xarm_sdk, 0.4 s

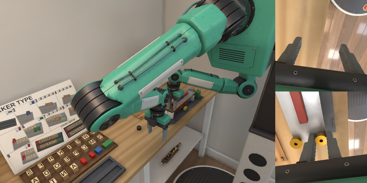R 330 39 90, 0 0 -100, -100 0 0, 21. L 264 271 90, 0 1 -100, -100 0 0, 73. Base. Camera -131 801 694, 60 -63 -49, -74 -67 -5
right.set_servo_cartesian([329.6, 39.4, 90.3, -180.0, 0.1, -90.0])
right.set_gripper_position(159)
left.set_servo_cartesian([263.7, 271.0, 89.8, -179.7, 0.5, -90.2])
left.set_gripper_position(568)
base.move(0.0, 0.0, 0.0)

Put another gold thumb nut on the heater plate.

right.set_servo_cartesian([329.7, 39.1, 90.5, -179.9, 0.0, -90.0])
right.set_gripper_position(244)
left.set_servo_cartesian([263.7, 270.8, 89.7, -179.7, 0.5, -90.2])
base.move(-0.1, 0.0, 0.0)
